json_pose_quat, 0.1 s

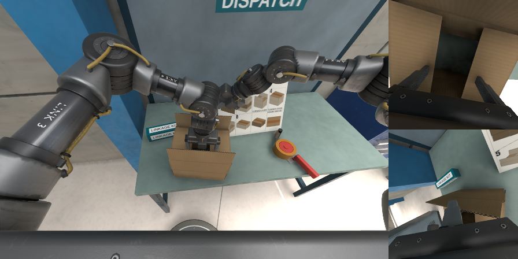R 588 -86 1159, 19 58 -79, 3 -81 -59, 0. L 457 -33 1046, 8 -1 -100, -9 -100 0, 110. Base. Head 0 52. Camera 126 1 1590, 62 0 -78, 0 -100 0
{"right": {"position": [0.588, -0.086, 1.159], "rotation": [0.310, -0.946, 0.016, -0.095], "gripper": 0.000}, "left": {"position": [0.457, -0.033, 1.046], "rotation": [0.004, 0.998, -0.044, 0.041], "gripper": 0.110}, "base": [0.000, 0.000, 0.000], "head": [0.000, 0.899]}

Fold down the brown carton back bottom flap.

{"right": {"position": [0.580, -0.081, 1.134], "rotation": [0.293, -0.951, 0.017, -0.101], "gripper": 0.001}, "left": {"position": [0.457, -0.033, 1.044], "rotation": [0.002, 0.998, -0.044, 0.042]}}
